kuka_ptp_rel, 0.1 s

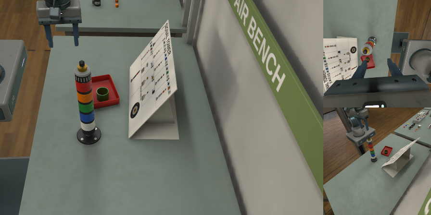R joints 7 -8 -7 124 -1 64 70, 364 -78 413, 0 1 -100, -99 -12 0, 60. Torso joints 605. Base. Camera 499 -909 1000, 15 68 -72, 99 -12 9

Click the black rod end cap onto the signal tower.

END
